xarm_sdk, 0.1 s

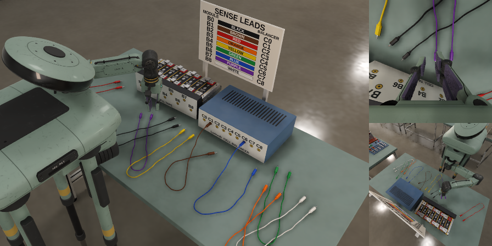R 612 113 84, 0 0 -100, -53 85 0, 22. Base. Camera -273 -847 1138, 56 49 -67, 66 -75 0
arm.set_servo_cartesian([611.7, 113.3, 83.5, -179.8, -0.1, -148.1])
arm.set_gripper_position(158)
base.move(0.0, 0.0, 0.0)

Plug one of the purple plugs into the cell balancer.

arm.set_servo_cartesian([606.5, 129.9, 69.5, -179.8, -0.1, -147.1])
base.move(-0.1, 0.0, 0.0)
